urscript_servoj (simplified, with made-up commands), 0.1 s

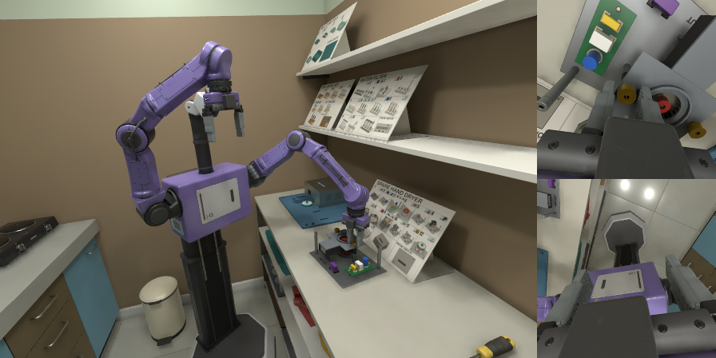R joints 169 8 52 60 59 -164 118, 351 -74 598, 0 0 -100, 0 -100 0, 94. L joints 134 20 4 85 -6 -59 -74, 563 341 108, 0 0 -100, -100 4 0, 31. Torso joints 785. Base. Camera 976 -497 682, -70 65 -30, 70 71 -8
right: servoj([2.9542, 0.1390, 0.9068, 1.0529, 1.0294, -2.8614, 2.0574])
right: rq_move(0)
left: servoj([2.3348, 0.3524, 0.0784, 1.4755, -0.1134, -1.0302, -1.2890])
left: rq_move(171)
set_torso([0.785])
set_base([0.000, 0.000, 0.0000])

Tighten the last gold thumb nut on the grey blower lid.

right: servoj([2.9535, 0.1382, 0.9066, 1.0516, 1.0299, -2.8617, 2.0574])
left: servoj([2.3358, 0.2297, -0.0426, 1.4742, 0.0976, -0.9937, -0.7758])
set_base([0.000, 0.000, 0.0004])
